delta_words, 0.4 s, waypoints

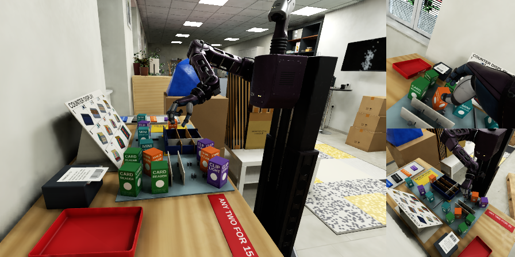R -45 182 630, -19 90 -38, -92 -30 -25, 26, tips 12 20 105, 20 58 106, 5 59 105, -8 34 56, -18 33 50. Base. Camera 386, 1 30 95, 100 -4 0

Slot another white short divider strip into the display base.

R right 10 down 1 away 9 tipaway 3 cw 6 open 1t500499500r500500500l500500500 B500500500
